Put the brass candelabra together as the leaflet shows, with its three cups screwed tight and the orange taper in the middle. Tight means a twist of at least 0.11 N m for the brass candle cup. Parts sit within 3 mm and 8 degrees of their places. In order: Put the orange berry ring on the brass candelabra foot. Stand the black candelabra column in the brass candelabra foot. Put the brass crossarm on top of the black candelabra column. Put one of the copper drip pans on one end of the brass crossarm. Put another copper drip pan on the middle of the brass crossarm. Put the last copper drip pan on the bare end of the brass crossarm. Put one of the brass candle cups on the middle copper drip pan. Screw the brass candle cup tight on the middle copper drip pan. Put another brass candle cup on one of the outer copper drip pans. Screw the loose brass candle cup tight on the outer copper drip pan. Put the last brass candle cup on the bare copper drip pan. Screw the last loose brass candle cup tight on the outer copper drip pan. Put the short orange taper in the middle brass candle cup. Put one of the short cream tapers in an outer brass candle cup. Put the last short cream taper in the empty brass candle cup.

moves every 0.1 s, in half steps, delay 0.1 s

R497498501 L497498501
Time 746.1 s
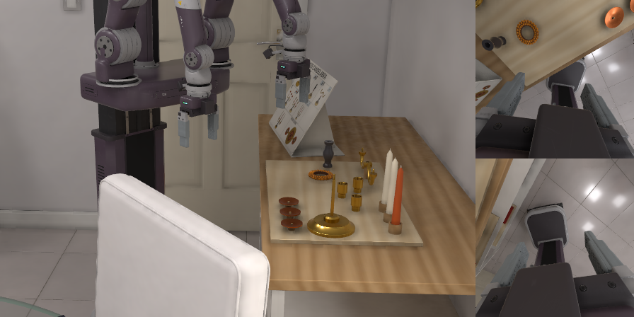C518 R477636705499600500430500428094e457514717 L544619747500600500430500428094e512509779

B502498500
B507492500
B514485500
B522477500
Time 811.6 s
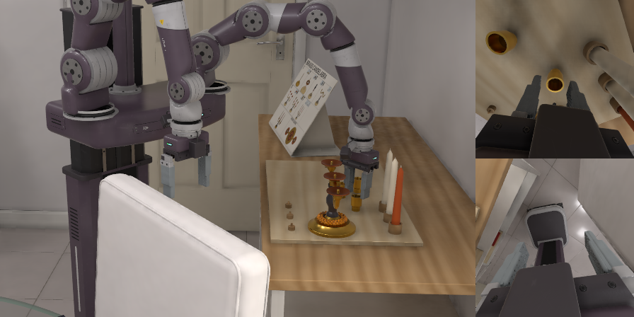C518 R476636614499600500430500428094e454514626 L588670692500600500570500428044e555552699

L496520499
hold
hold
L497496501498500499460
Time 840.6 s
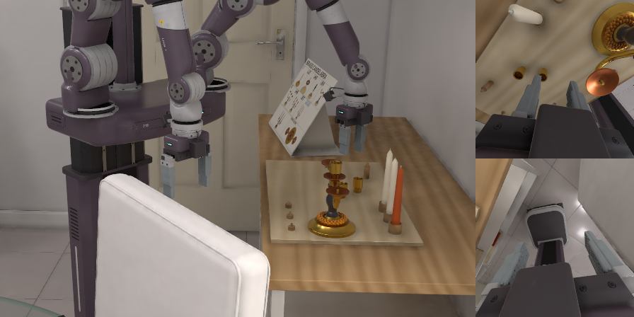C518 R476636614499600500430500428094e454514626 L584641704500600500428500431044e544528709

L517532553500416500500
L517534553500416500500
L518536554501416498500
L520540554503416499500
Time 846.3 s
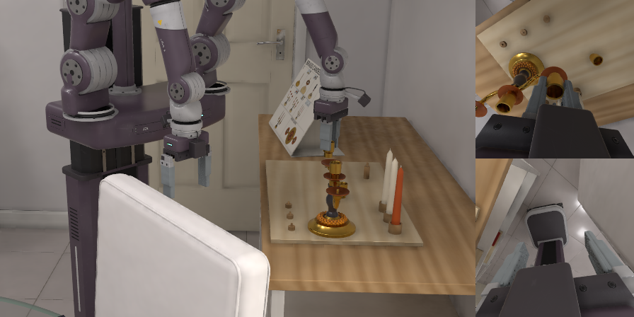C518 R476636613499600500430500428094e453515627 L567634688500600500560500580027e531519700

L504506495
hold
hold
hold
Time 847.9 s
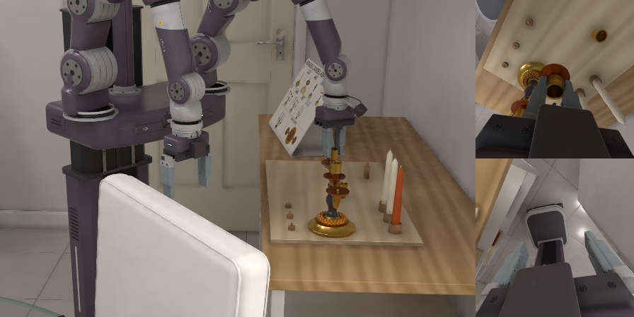C518 R476636613499600500430500428094e453515627 L568638687500600500597500525027e533522699

L495500502500624500500
L495500502500624500500
L495500502500626500500
L497500503500624500500
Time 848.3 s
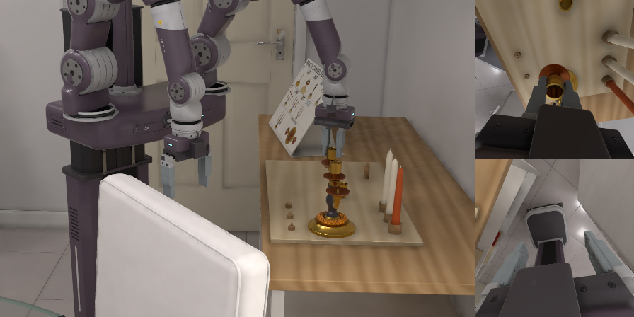C518 R476636613499600500430500428094e452515627 L568638687500600500580500440027e533522699

L497500503500624500500
L497500503500624500500
L497500503500624500500
L497500503500624500500
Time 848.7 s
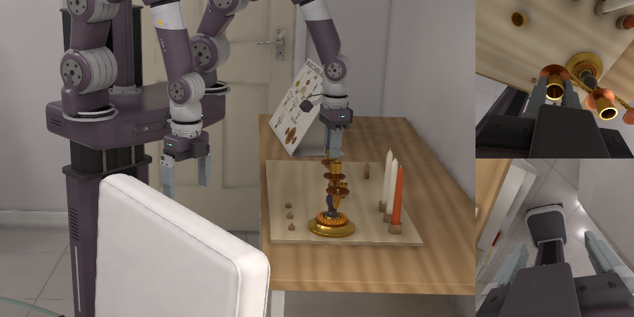C518 R476636613499600500430500428094e452515627 L568638687500600500513500401027e533522699

L497500503500624500500
L499500504500624500500
L499500504500624500500
L499500502500624500500
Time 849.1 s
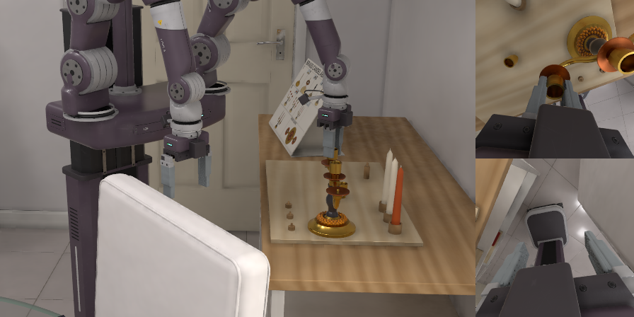C518 R476636613499600500430500428094e452515627 L568638687500600499423500436027e533522700

L499500502500624500500
L497500501500624500500
L497500501500624500500
L497500501500622500500
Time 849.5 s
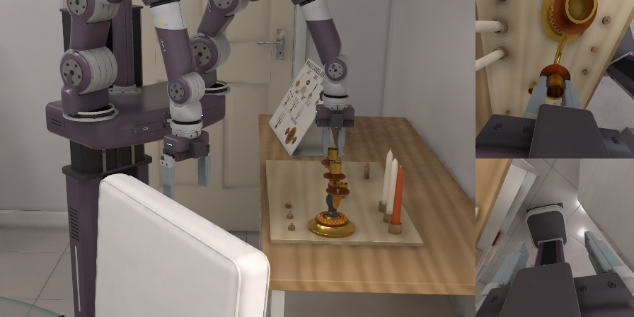C518 R476636613499600500430500428094e453515627 L568638687500600499402500521027e533522700

L497500501500622500500
L497500501500622500500
L497500501500616500500
L497500501500586500500
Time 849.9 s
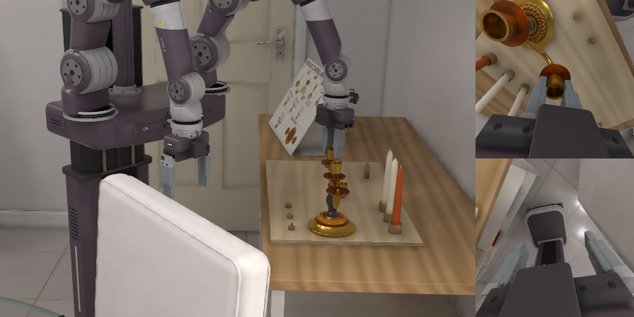C518 R476636613499600500430500428094e453515627 L568638687500600500445500584027e533522699

L497500501500550500514
L497500501500522500511
hold
hold
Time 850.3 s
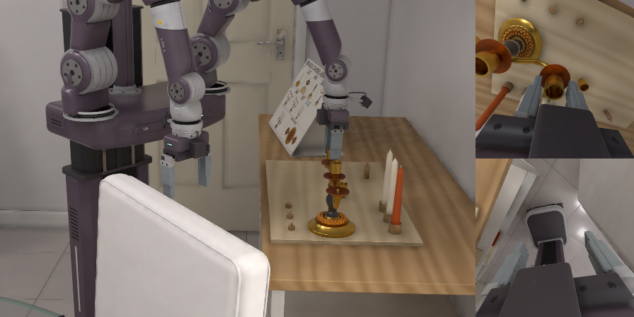C518 R476636613499600500430500428094e453515627 L568638687500600500486500599038e533522699

hold
hold
L497498501500450500500
L497498501500400500500
L497498501500378500500
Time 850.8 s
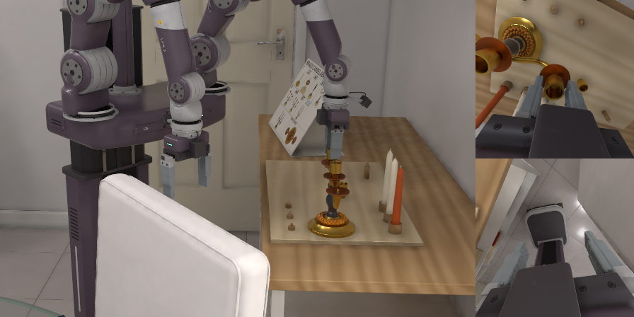C518 R476636613499600500430500428094e453515627 L568638687500600500463500593038e533522699

L497498501501378498500
L497498501500376500500
L497498501500376500500
L497498501500378500500
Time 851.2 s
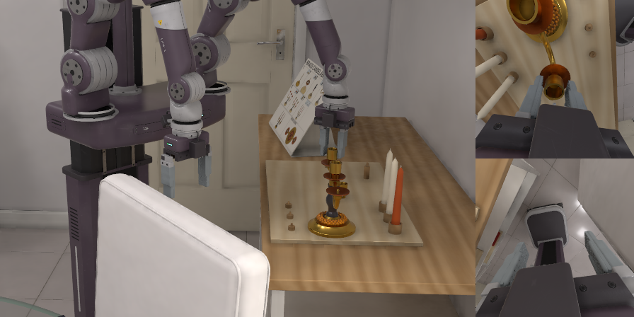C518 R476636613499600500430500428094e453515627 L568638687500600499408500540038e533522700

L497498501500378500500
L497498501500376500500
L496498500500378500500
L496498499500378500500
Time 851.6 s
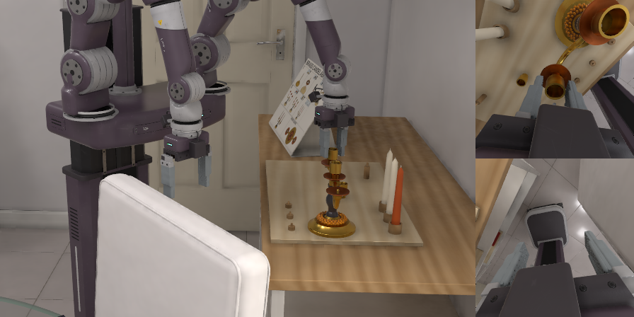C518 R476636613499600500430500428094e453515627 L568638688500600500412500453038e533522700

L498498499500378500500
L498498499500376500500
L496498500500376500500
L496498500500378500500
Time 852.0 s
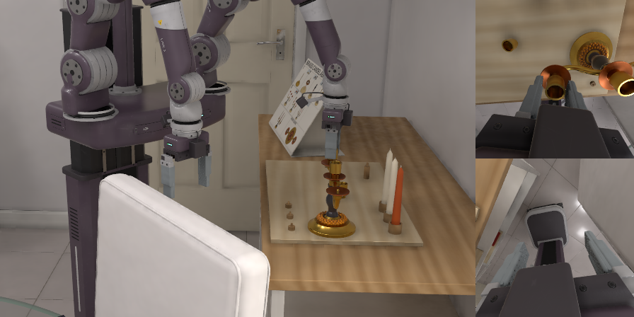C518 R476636613499600500430500428094e453515627 L568638687500600500482500402038e533522699

L498498499500378500500
L498498499500378500500
L498498499500378500500
L498498499500376500500
